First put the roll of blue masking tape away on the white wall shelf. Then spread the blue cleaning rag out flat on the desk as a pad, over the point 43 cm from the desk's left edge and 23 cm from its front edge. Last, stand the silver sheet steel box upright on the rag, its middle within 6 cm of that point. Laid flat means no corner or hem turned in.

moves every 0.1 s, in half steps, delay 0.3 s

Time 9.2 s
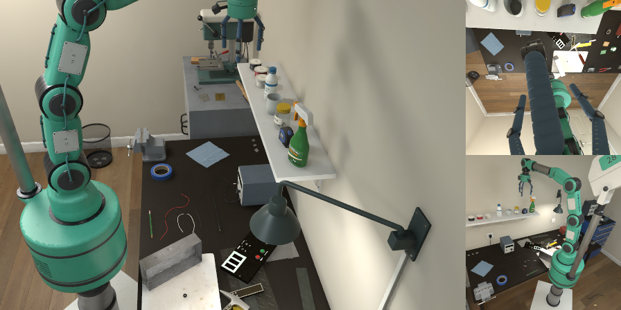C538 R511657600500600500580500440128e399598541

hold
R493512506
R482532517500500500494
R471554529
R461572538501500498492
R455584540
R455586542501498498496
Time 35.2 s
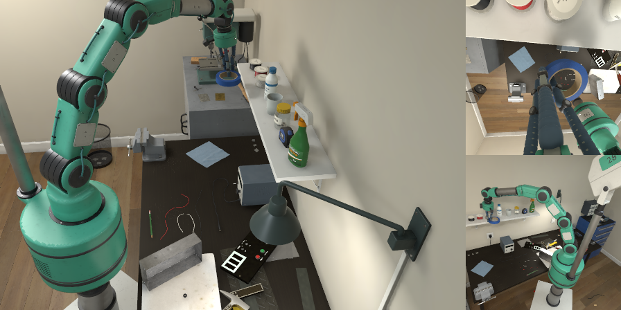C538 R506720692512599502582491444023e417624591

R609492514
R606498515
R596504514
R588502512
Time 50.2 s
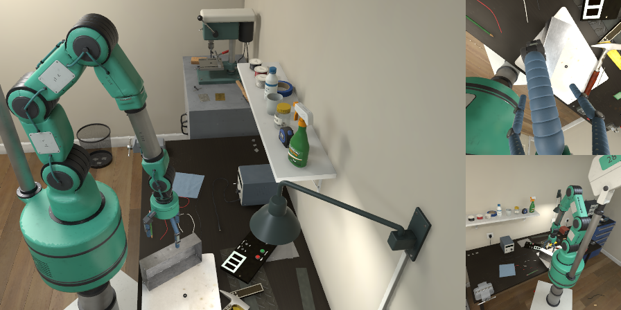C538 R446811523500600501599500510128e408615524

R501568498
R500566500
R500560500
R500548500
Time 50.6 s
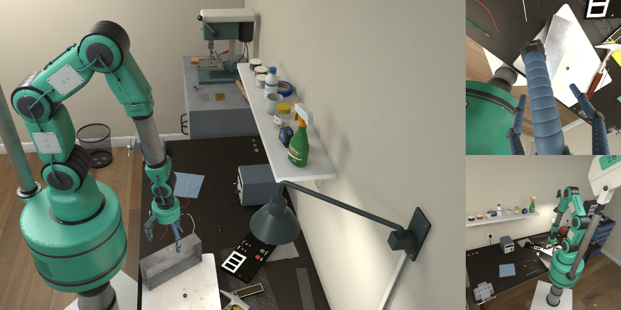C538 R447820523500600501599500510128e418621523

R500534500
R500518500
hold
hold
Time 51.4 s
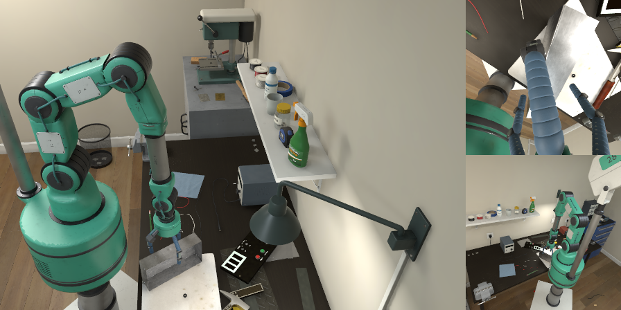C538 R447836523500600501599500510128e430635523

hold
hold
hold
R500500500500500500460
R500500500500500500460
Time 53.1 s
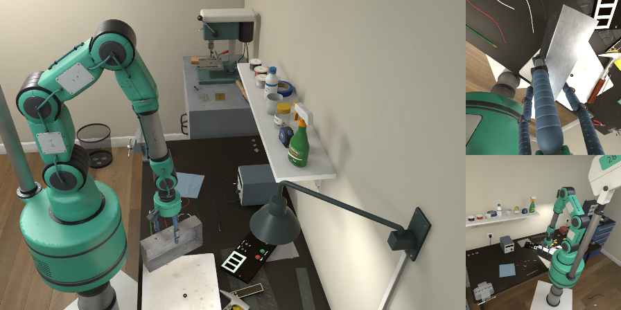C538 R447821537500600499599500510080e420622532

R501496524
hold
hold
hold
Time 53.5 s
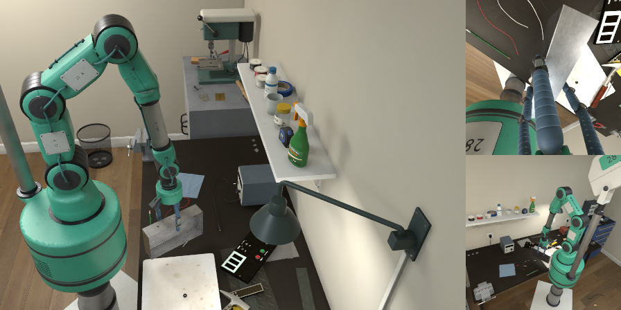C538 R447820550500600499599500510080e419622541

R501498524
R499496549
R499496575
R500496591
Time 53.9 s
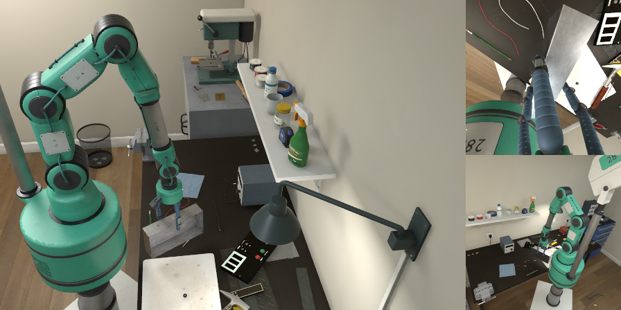C538 R447820551500600500600500510080e419622541

R502498600
R501498604
R498496605
R500496606
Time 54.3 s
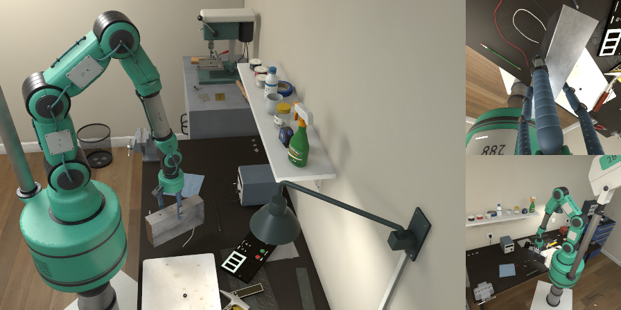C538 R447820568500600499600500510080e418623551

R502496607
R500496606
R500496606
R501496604
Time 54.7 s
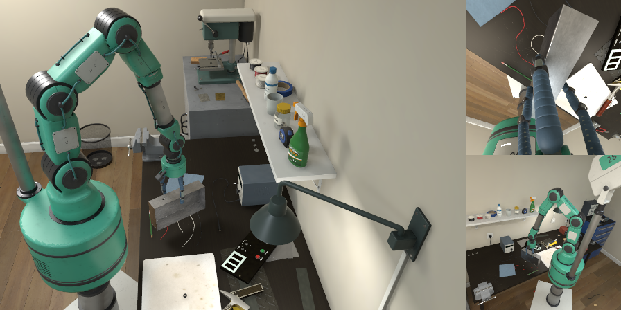C538 R447820591500600499600500510080e416625564

R502498605
R501498604
R500496606
R500496606
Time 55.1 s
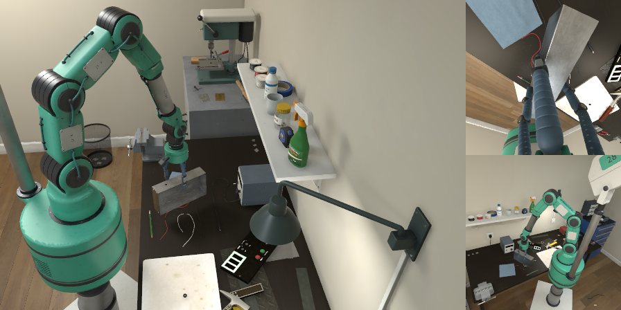C538 R447820614500600499600500510080e414628576

R501498604
R503502603
R501514591
R500528574
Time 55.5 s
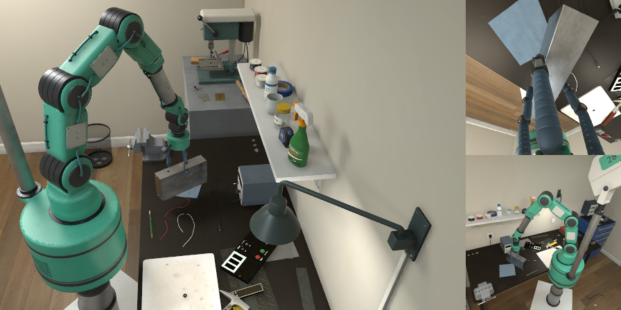C538 R447820637500600499600500510080e413632588

R500544552
R500550530
R499550513
R500542504
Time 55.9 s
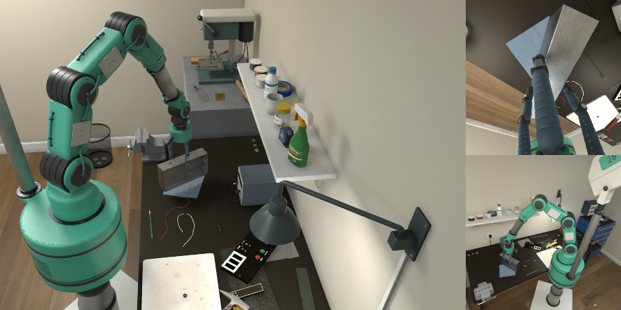C538 R448825655500600499600500510080e413639599

R500532500
R501522498
R499510497
hold
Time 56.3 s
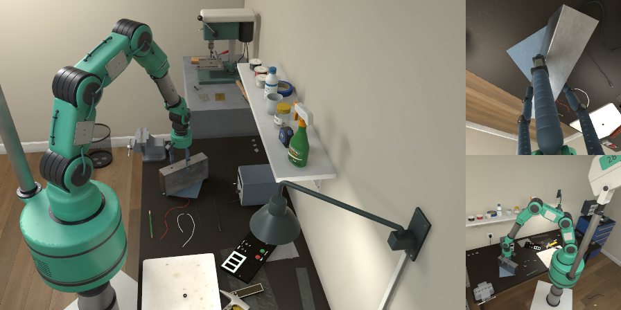C538 R448835658500600500599500510080e416648606

R500498500
hold
R500500500500500500536
hold
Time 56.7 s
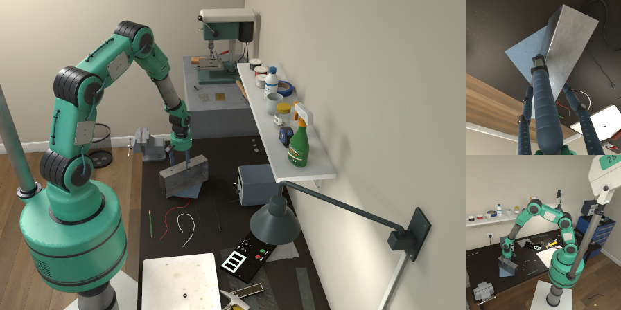C538 R447838658500600500599500510080e417650607

hold
hold
hold
hold
R500496500
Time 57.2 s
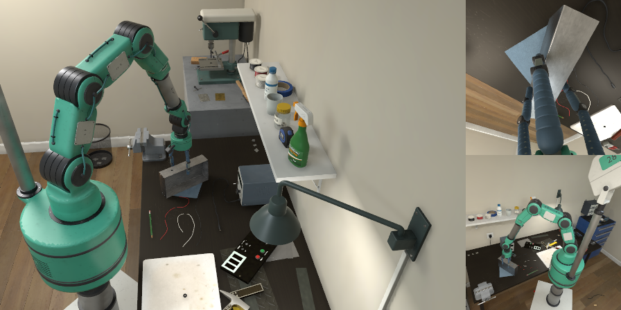C538 R448838658500600500599500510090e417650608

R500480500
R500458500
R498434499
R497418497499500502505
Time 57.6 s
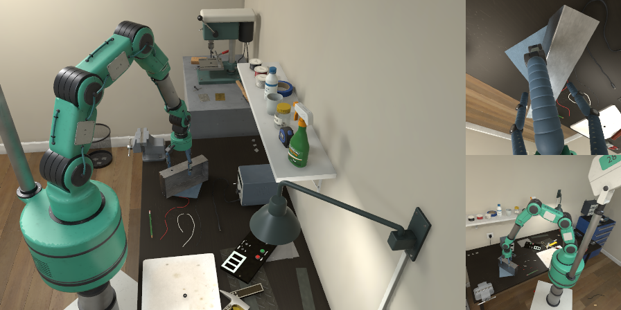C538 R448838658500600500599500510116e417650607

R492408499
R482406497498500499510
R477412497498500499500
R477424497
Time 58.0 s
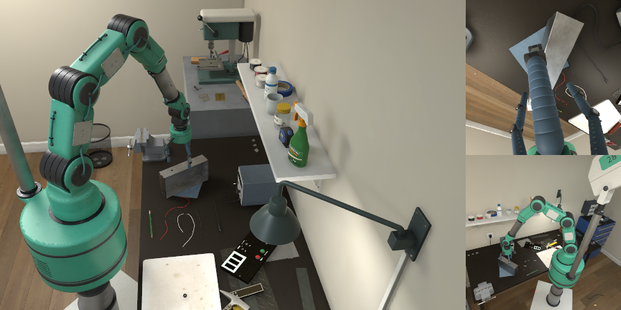C538 R447824658500600501599500510116e413641601

R484442498
R487460499
R494480500
R498494499
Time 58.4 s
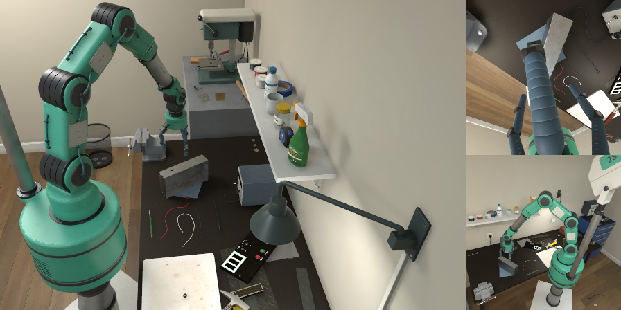C538 R443806657501600501600499510126e405628591

hold
hold
hold
hold
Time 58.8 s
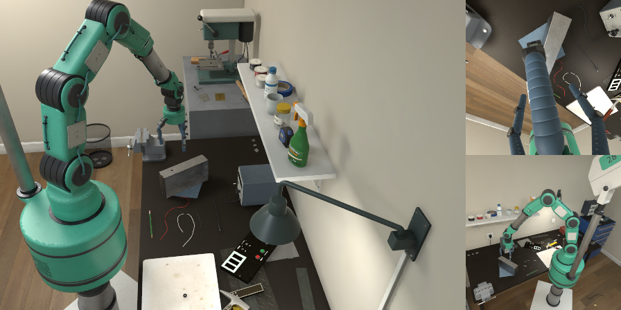C538 R441800657500600500599500510126e403625589

hold
hold
hold
hold
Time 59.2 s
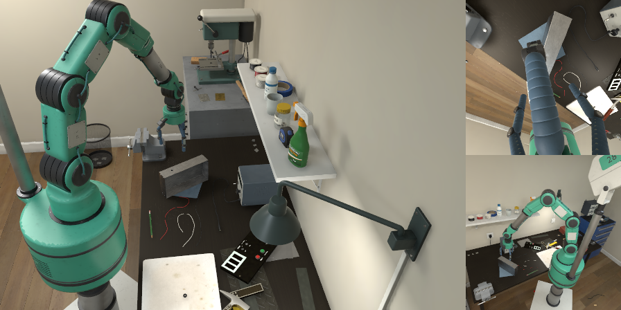C538 R441800657500600500600500510126e403625589

hold
hold
hold
hold
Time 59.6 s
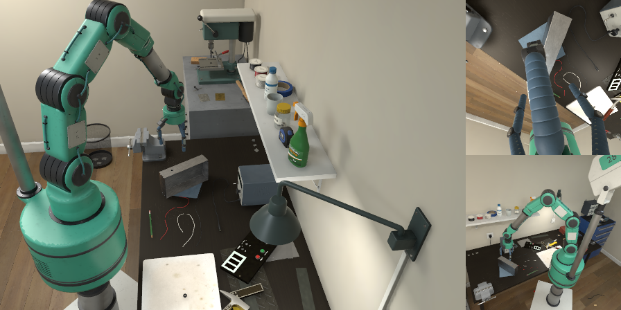C538 R441800657500600500600500510126e403625589

done
